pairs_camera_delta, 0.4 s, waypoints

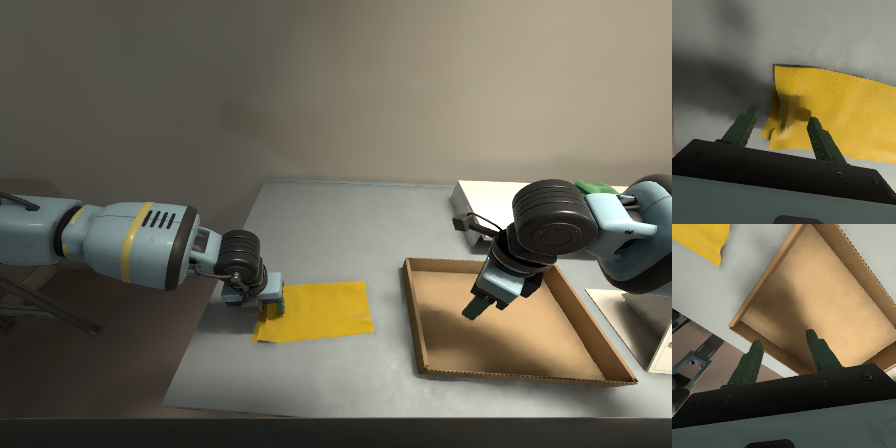R 259 137 438, 0 70 71, 64 -55 54, 60. L -168 201 558, 0 69 72, 100 -5 6, 68. Base. Head 0 46. Camera 572, 0 -70 -72

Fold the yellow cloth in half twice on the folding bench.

R: position x=+0 y=+0 z=+0 | L: position x=+5 y=+12 z=+15 grip=+2 | base forward=+0 left=+0 turn_left=+0.0
